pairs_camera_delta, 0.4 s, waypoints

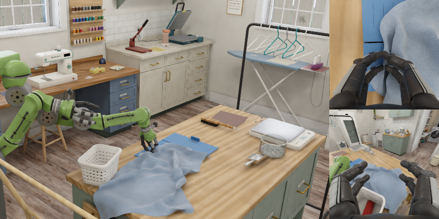R -307 22 1672, 95 23 20, 11 36 -93, 74, tips 18 -45 147, 18 45 146, -18 45 146, -18 -45 146. L -75 224 2168, 18 78 60, 78 26 -57, 0, tips 19 1 146, 18 -7 148, -18 -6 147, -18 8 147. Camera 1924, 5 -93 -36

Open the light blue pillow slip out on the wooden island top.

R: position x=+1 y=+0 z=+1 grip=+1 thumb thumb_x=+0 thumb_y=+0 thumb_z=+0 index index_x=+0 index_y=+0 index_z=+0 middle middle_x=+0 middle_y=+0 middle_z=+0 ring ring_x=+0 ring_y=+0 ring_z=+0 | L: position x=+3 y=-22 z=+11 rotation rx=+1.8 ry=+4.2 rz=-0.2 thumb thumb_x=+0 thumb_y=-30 thumb_z=-22 index index_x=+0 index_y=+46 index_z=-36 middle middle_x=+0 middle_y=+42 middle_z=-33 ring ring_x=+0 ring_y=-43 ring_z=-33
